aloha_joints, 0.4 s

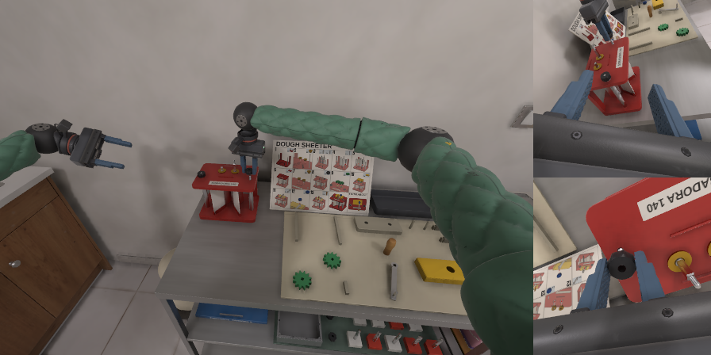R joints 84 32 -86 90 85 -91 -96, 858 -95 1085, 0 0 -100, 45 89 0, 30. L joints 75 56 -75 82 152 -73 62, 854 301 1198, -11 -95 -31, -79 27 -55, 65. Torso joints 790. Base. Camera 153 -14 1565, 79 -16 -59, -20 -98 0
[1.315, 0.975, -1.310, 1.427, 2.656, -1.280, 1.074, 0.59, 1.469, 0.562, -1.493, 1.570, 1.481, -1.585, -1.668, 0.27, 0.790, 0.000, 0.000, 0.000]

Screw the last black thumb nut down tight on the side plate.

[1.315, 0.975, -1.310, 1.427, 2.656, -1.280, 1.074, 0.59, 1.468, 0.565, -1.493, 1.573, 1.480, -1.584, -1.667, 0.00, 0.790, 0.000, 0.000, 0.000]
